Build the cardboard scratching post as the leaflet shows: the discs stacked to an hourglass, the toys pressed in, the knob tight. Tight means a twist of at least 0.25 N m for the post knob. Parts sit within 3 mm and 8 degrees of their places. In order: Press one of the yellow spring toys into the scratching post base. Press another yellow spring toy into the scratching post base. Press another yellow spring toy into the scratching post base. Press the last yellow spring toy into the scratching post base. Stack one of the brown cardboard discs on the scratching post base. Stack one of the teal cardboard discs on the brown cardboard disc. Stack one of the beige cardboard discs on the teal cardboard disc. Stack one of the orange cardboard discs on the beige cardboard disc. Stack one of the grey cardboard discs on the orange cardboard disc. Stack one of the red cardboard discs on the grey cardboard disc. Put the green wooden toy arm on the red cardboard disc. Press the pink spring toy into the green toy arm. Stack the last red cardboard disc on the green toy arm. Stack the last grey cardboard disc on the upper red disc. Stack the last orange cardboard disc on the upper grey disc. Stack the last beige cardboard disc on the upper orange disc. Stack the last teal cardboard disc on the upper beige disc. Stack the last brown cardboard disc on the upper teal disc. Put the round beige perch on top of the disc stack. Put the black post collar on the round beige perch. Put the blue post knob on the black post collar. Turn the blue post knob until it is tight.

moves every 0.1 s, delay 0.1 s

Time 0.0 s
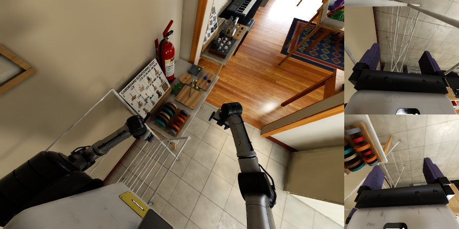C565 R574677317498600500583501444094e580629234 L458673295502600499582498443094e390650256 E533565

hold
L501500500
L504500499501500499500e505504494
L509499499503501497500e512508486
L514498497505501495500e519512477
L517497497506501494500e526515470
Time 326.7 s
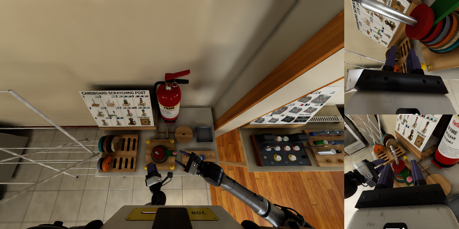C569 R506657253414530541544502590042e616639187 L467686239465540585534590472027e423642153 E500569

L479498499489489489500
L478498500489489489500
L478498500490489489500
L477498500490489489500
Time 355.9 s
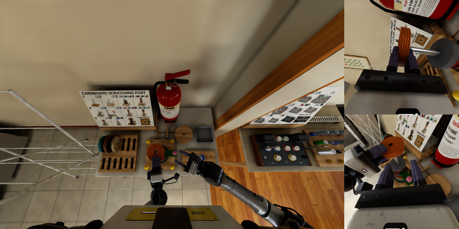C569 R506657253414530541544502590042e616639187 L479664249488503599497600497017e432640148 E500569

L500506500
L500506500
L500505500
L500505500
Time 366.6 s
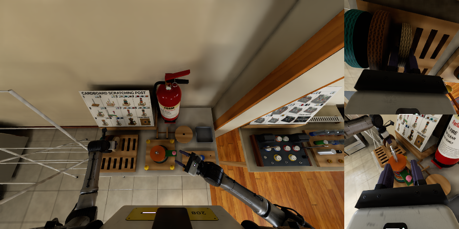C569 R506657253414530541544502590042e616639187 L394710272503598518600498498017e408651185 E500569

L500475500
L501467500
L501461500
L501461500500500501500
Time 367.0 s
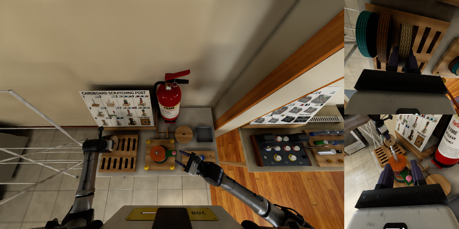C569 R506657253414530541544502590042e616639187 L395697272502598518600498498017e405649183 E500569

L504467499504504505500
L509474498507508510500
L515479497509509512500
L519481497509509512500
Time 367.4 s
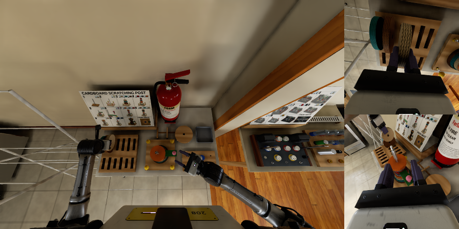C569 R506657253414530541544502590042e616639187 L398685271492596526599511489017e403647178 E500569

L521483497509509512500
L523484496510509513500
L524486495510510513500
L525487495509510513500
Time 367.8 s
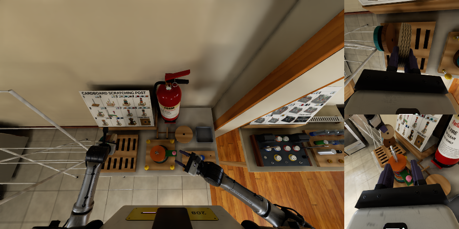C569 R506657253414530541544502590042e616639187 L408678269479589541592532479017e406645170 E500569

L525487495509509512500
L526488494510509512500
L525489493510510513500
L524489494509509513500
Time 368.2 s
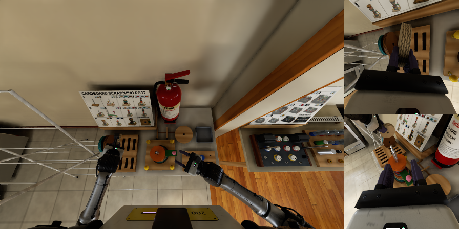C569 R506657253414530541544502590042e616639187 L420672266470577557581552472017e412644162 E500569

L524488494509509512500
L525487494509509512500
L524488493509510513500
L524489493510510513500
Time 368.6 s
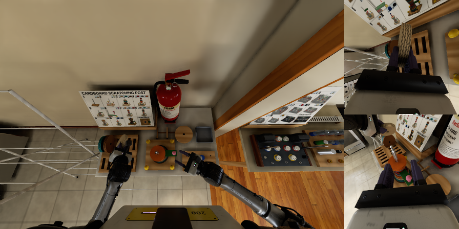C569 R506657253414530541544502590042e616639187 L430667264466563570565569470017e418642156 E500569

L523490493510509513500
L523490492509509512500
L523489492509510512500
L522488492510510513500
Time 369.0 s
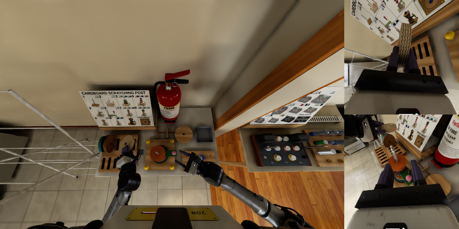C569 R506657253414530541544502590042e616639187 L440663260467546582547584473017e422639149 E500569

L521489492510509513500
L521490492509509513500
L521490493509510513500
L521491493510510512500
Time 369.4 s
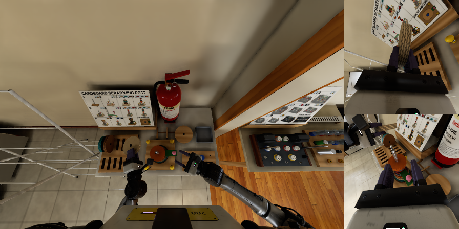C569 R506657253414530541544502590042e616639187 L450658256472527592526594480017e424636144 E500569

L520491492510509512500
L521492491509509513500
L522492491509510513500
L523493492509510512500
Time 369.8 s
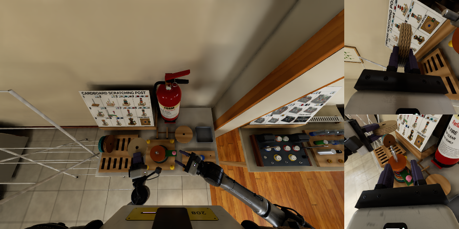C569 R506657253414530541544502590042e616639187 L459655252482510598505599491017e420635144 E500569

L528494491507506508500
L535495490503503504500
L540502491
L539509494
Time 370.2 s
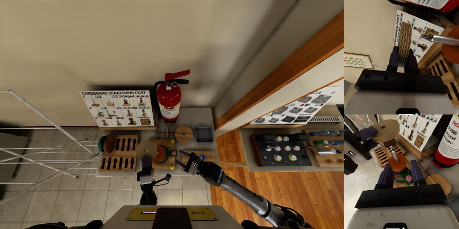C569 R506657253414530541544502590042e616639187 L473654248487503599497600497017e426637145 E500569

L524510498501500500500
L509509500
L500506501
hold
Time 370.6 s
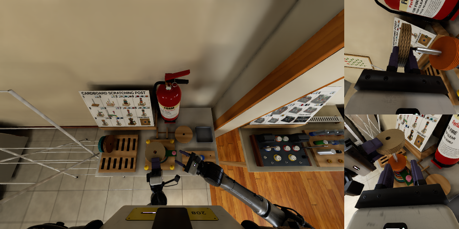C569 R506657253414530541544502590042e615639187 L479658248487502599497600498017e430639147 E500569

hold
hold
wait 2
L500501500
L500503500
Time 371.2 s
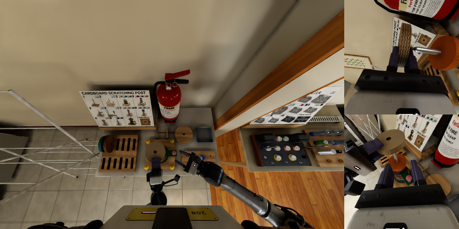C569 R506657253414530541544502590042e616639187 L480658248487502599497600497017e430639147 E500569

L500504500
L500505499
L500505499
L500505500
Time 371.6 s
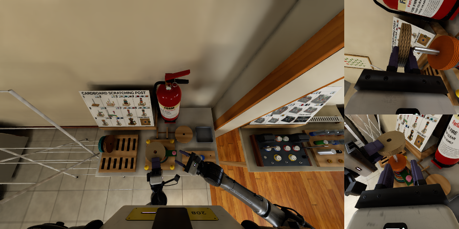C569 R506657253414530541544502590042e616639187 L480660248487502599497600497017e429640148 E500569

L500505501
L500505500
L500505500
L500505500
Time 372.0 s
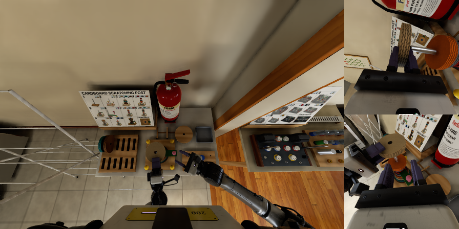C569 R506657253414530541544502590042e616639187 L480662248487502599497600497017e429640149 E500569

L500505500
L500505500
L500505500
L500505500
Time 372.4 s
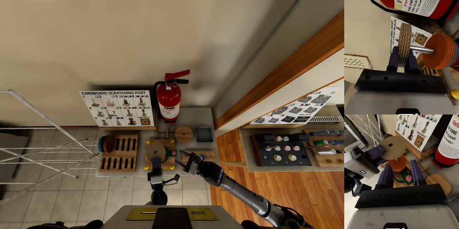C569 R506657253414530541544502590042e616639187 L480664248487502599497600497017e429641150 E500569

L500505500
L500505500
L500505500
L500505500
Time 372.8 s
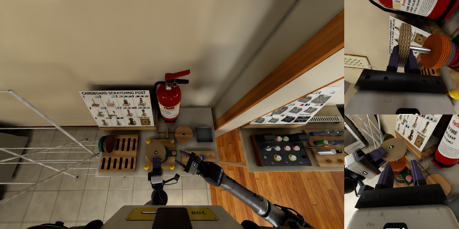C569 R506657253414530541544502590042e616639187 L480667248487502599497600497017e429641151 E500569

L500505500
L500505500
L500505500
L500505500
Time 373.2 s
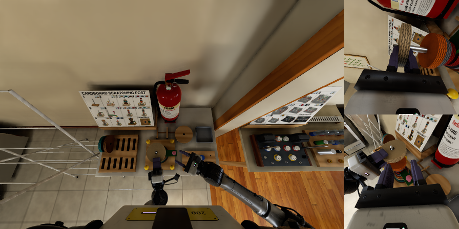C569 R506657253414530541544502590042e616639187 L480669248487502599497600497017e429642152 E500569

hold
hold
hold
L500503500
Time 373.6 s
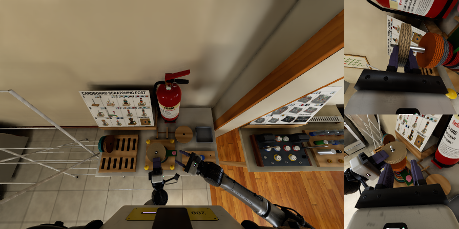C569 R506657253414530541544502590042e616639187 L480670248487502599497600497017e429642152 E500569

L500508500
L500512500
L500513500
L500512500
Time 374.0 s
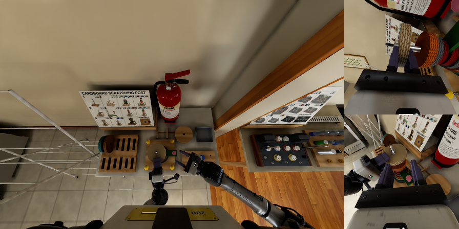C569 R506657253414530541544502590042e616639187 L479674248487502599497600497017e429643154 E500569

L500512500
L500510500
L500505500
hold
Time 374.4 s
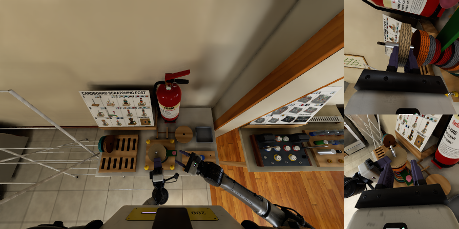C569 R506657253414530541544502590042e616639187 L479678248487502599497600498017e429645155 E500569

hold
L500500500500500500515
L500500500500500500507
hold
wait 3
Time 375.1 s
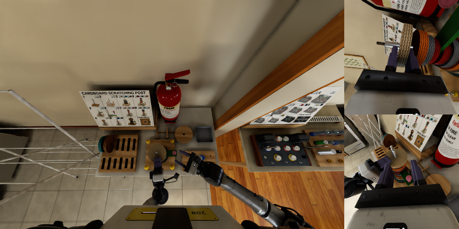C569 R506657253414530541544502590042e616639187 L479678248487502599497600497024e429645155 E500569

L500500499
L501499494
L502499489
L502499485
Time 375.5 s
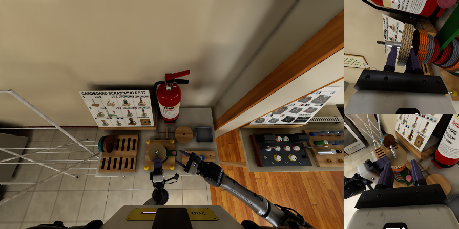C569 R506657253414530541544502590042e616639187 L480678246487502599497600497024e429644154 E500569

L502499485
L502499486
L502500487
L501500491
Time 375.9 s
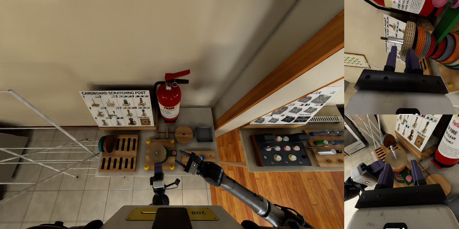C569 R506657253414530541544502590042e616639187 L481677239487502599497600497024e428642152 E500569

hold
hold
hold
L494497495497497496504
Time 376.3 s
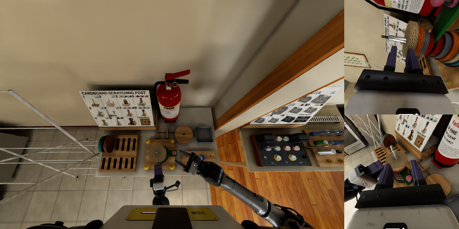C569 R506657253414530541544502590042e616639187 L481677239487502599497600497024e428642151 E500569

L487494490493493491500
L482495491491491488500
L480498497491491487500
L478499503491490487500
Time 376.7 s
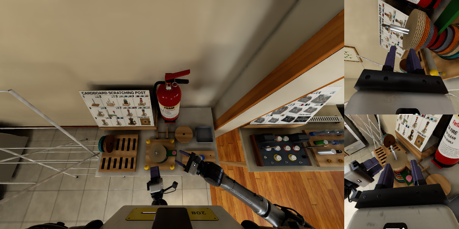C569 R506657253414530541544502590042e616639187 L474675236478516596514598486028e428636145 E500569

L476500504490490487500
L474501504490490487500
L472501505490490487500
L471500506491490487500
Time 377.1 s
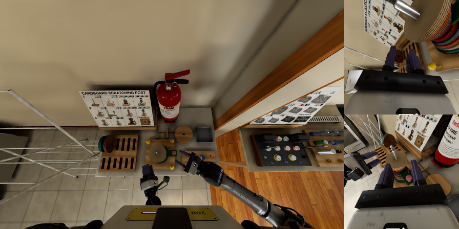C569 R506657253414530541544502590042e616639187 L463675238469535588535590476028e428632140 E500569

L470500508491490487500
L468501509490490487500
L467501510490490487500
L466501510490490487500
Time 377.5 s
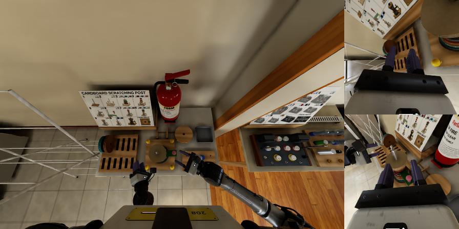C569 R506657253414530541544502590042e616639187 L449675242465554577556578471028e427631139 E500569

L466501509490490487500
L465502510491490487500
L465502511491490487500
L465503511490491487500
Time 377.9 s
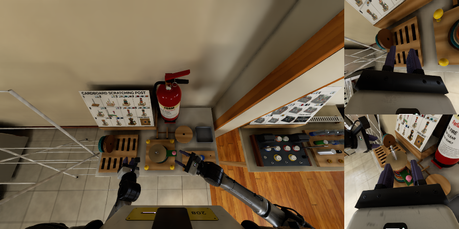C569 R506657253414530541544502590042e616639187 L434676247467570563574561471028e419633144 E500569

L465504511490491486500e467505522
L464504512490490486500
L464503512490490487500
L464504512490490487500
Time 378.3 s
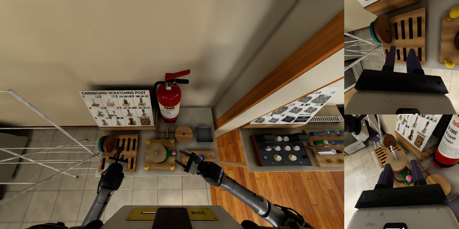C569 R506657253414530542544502590042e616639187 L418677252475584548588540475028e405635153 E500569

L463505511490490487500
L463505512490490487500
L464505514490490487500
L465505515490490487500
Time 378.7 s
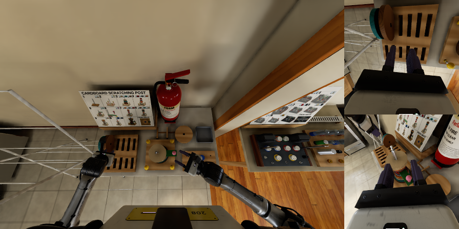C569 R506657253414530542544502590042e616639187 L402679257486594532597519485028e394634163 E500569

L465506514490490487500
L465508513491491487500
L464510514493493489500
L464515516496496494500
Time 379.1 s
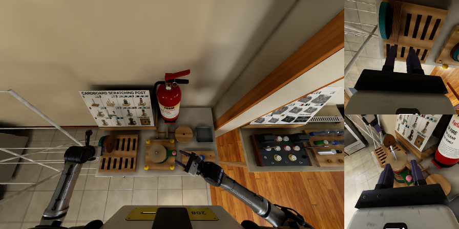C569 R506657253414530542544502590042e616639187 L386683264501598519600500496028e386634174 E500569

L466520517
L474529515
L483534513
L492524507
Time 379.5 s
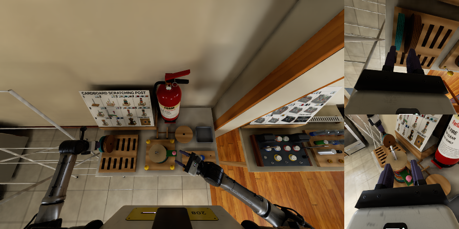C569 R506657253414530542544502590042e616639187 L375694270503598517600498498028e384636183 E500569

L498509502
hold
hold
hold
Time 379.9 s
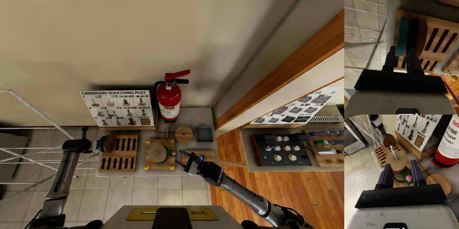C569 R506657253414530541544502590042e616639187 L374696271502598518600498497028e384636183 E500569

L500505500
L499510499499499501500
L499513500
L500514501
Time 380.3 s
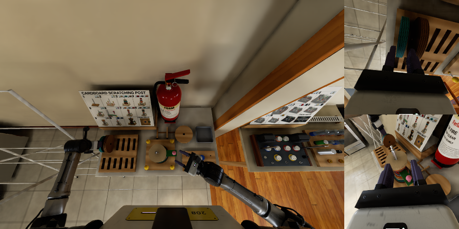C569 R506657253414530541544502590042e616639187 L374700271501599517600499498028e385638184 E500569

L501515501
L501515502
L500515503
L499514502
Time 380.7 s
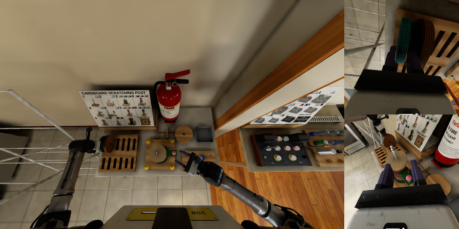C569 R506657253414530542544502590042e616639187 L374706272501599517600499498028e387640187 E500569

L499508501
L500503500
hold
hold
L500500500500500500495
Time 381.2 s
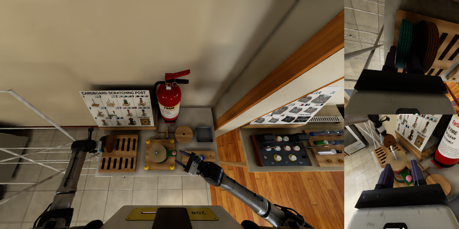C569 R506657253414530541544502590042e616639187 L374709272501599517600499498028e388640188 E500569

hold
L500499500500500500495
L500499500500500500504
L500500500500500500504
L500500500500500500504
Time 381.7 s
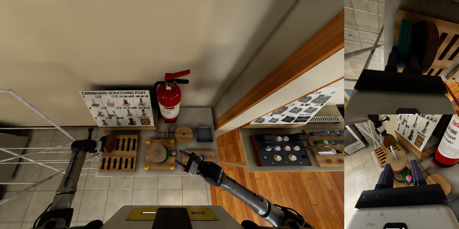C569 R506657253414530541544502590042e616639187 L374709272501599517600499498018e388640188 E500569

L500500500500500500504
hold
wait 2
L500494500
L500486500
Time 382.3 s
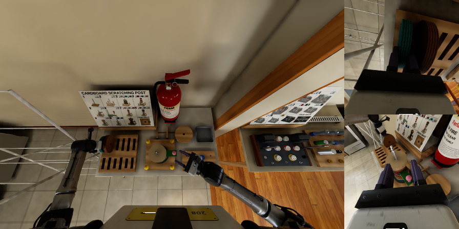C569 R506657253414530541544502590042e616639187 L374708272501599517600499498017e388640187 E500569

L500474500
L500463500
L500458499
L499457499
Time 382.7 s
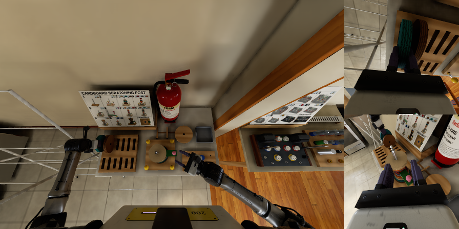C569 R506657253414530541544502590042e616639187 L374693272501599517600499498017e383636184 E500569

L499457500
L500458500501501500500e490489496
L505465500504504505500
R500500500 L512474499507507510500
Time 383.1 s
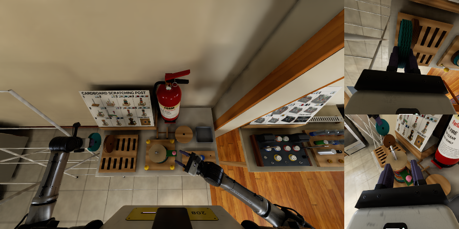C569 R506657253414530541544502590042e616639187 L375675271497598521600505495017e379631181 E500569

L520481498509509512500
L526485498510510512500
L530487498510510512500
L532489497509510513500
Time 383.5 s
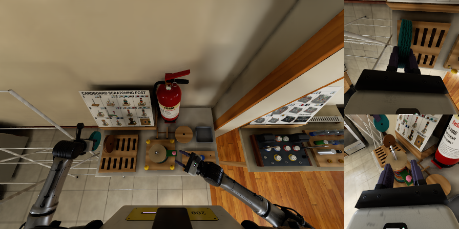C569 R506657253414530541544502590042e616639187 L385669271485593534596522484017e381630174 E500569

L533491495509509513500
L534492494510509512500
L535494493510510512500
L536494494509510513500
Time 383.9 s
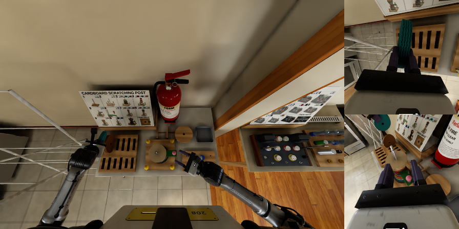C569 R506657253414530541544502590042e616639187 L400665268474583549587542475017e387633168 E500569

L536494494509509513500
L536494493510509512500
L534494492510510512500
L532493493509510513500
